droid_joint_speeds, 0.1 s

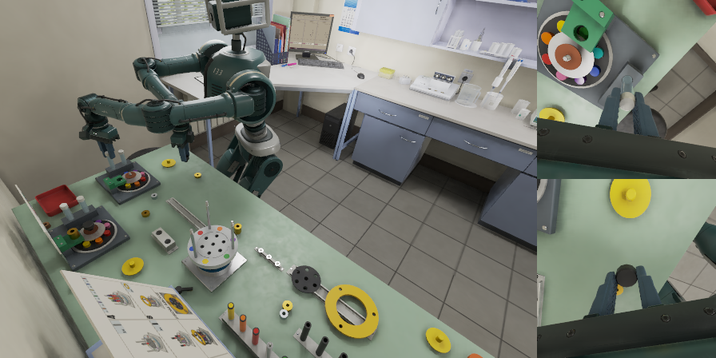R joints 88 -1 -102 107 -95 79 139, 285 82 79, 0 1 -100, -51 -86 0, 28. L joints 88 6 -95 58 90 -84 -79, 563 20 106, 1 0 -100, 76 -65 1, 18. Torso joints 384. Base. Camera 387 1051 739, -36 -69 -63, -91 41 7

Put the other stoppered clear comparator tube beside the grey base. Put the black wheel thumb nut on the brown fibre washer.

[0.00, 0.00, 0.00, 0.00, 0.00, 0.00, 0.00, 1.00, -0.05, -0.01, -0.01, -0.02, -0.03, 0.04, -0.01, 1.00, 0.000, 0.000, 0.000, 0.00]
